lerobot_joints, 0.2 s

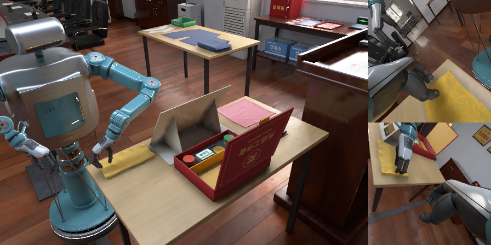R joints 121 58 -124 138 53 -47 60, 418 -162 141, 0 1 -100, 82 57 0, 35, tips 15 22 125, 21 72 125, 4 72 125. L joints 71 39 -79 106 86 -57 -35, 421 64 45, 0 0 -100, 6 100 0, 30, tips 15 -24 125, 21 -69 126, 4 -69 125. Torso joints 258. Base. Camera 1433 -224 854, -68 50 -53, 62 79 -5
{"right_j1.pos": 121.1, "right_j2.pos": 58.4, "right_j3.pos": -123.9, "right_j4.pos": 137.5, "right_j5.pos": 53.2, "right_j6.pos": -47.0, "right_j7.pos": 59.6, "right_grip.pos": 36, "right_thumb_x.pos": 15.4, "right_thumb_y.pos": 22.1, "right_thumb_z.pos": 124.6, "right_index_x.pos": 21.0, "right_index_y.pos": 71.8, "right_index_z.pos": 125.0, "right_middle_x.pos": 3.9, "right_middle_y.pos": 72.0, "right_middle_z.pos": 125.0, "left_j1.pos": 70.6, "left_j2.pos": 39.1, "left_j3.pos": -79.2, "left_j4.pos": 106.3, "left_j5.pos": 86.4, "left_j6.pos": -56.5, "left_j7.pos": -34.5, "left_grip.pos": 31, "left_thumb_x.pos": 15.3, "left_thumb_y.pos": -24.2, "left_thumb_z.pos": 124.7, "left_index_x.pos": 21.1, "left_index_y.pos": -69.4, "left_index_z.pos": 125.6, "left_middle_x.pos": 4.1, "left_middle_y.pos": -69.1, "left_middle_z.pos": 124.8, "t1.pos": 257.9, "forward.pos": 0.0, "left.pos": 0.0, "turn_left.pos": 0.0}

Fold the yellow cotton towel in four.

{"right_j1.pos": 121.1, "right_j2.pos": 58.4, "right_j3.pos": -123.9, "right_j4.pos": 137.6, "right_j5.pos": 53.2, "right_j6.pos": -47.0, "right_j7.pos": 59.6, "right_grip.pos": 36, "right_thumb_x.pos": 15.3, "right_thumb_y.pos": 21.4, "right_thumb_z.pos": 124.8, "right_index_x.pos": 21.0, "right_index_y.pos": 71.8, "right_index_z.pos": 125.1, "right_middle_x.pos": 3.8, "right_middle_y.pos": 71.9, "right_middle_z.pos": 125.1, "left_j1.pos": 69.0, "left_j2.pos": 38.7, "left_j3.pos": -79.6, "left_j4.pos": 103.9, "left_j5.pos": 86.4, "left_j6.pos": -55.5, "left_j7.pos": -37.6, "left_grip.pos": 31, "left_thumb_x.pos": 15.4, "left_thumb_y.pos": -23.9, "left_thumb_z.pos": 124.8, "left_index_x.pos": 21.2, "left_index_y.pos": -68.8, "left_index_z.pos": 125.0, "left_middle_x.pos": 4.1, "left_middle_y.pos": -69.3, "left_middle_z.pos": 124.8, "t1.pos": 257.9, "forward.pos": 0.0, "left.pos": 0.1, "turn_left.pos": 0.0}
